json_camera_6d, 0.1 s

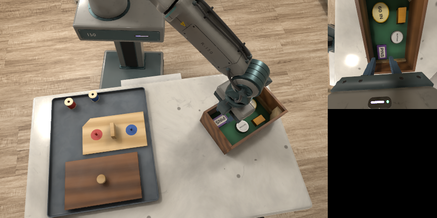R 195 16 728, -1 39 92, 54 78 -32, 39. Camera 772, 1 -38 -92
{"arm": {"position": [0.195, 0.016, 0.728], "rotation": [0.841, -0.496, 0.216, 0.541, 0.777, -0.321], "gripper": 0.039}}

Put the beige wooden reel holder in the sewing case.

{"arm": {"position": [0.166, 0.011, 0.709], "rotation": [0.805, -0.544, 0.234, 0.593, 0.747, -0.302], "gripper": 0.035}}
